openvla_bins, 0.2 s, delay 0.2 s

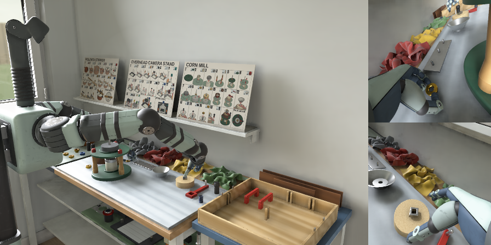R 25 229 1428, -39 82 42, 45 -23 86, 81, tips 13 -10 103, 20 90 104, 6 90 105, -8 34 55. L -310 221 1748, 5 98 -18, -100 3 -9, 14, tips 14 -20 90, 15 -55 91, 5 -37 63, -8 -34 56. Base. Camera 657, -1 -97 -25

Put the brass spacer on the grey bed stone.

128 128 128 128 128 128 253 128 128 128 128 128 128 128 128 128 128 128 128 128 128 128 128 128 128 26 128 128 128 129 132 127 128 128 126 128 128 126 128 128 128
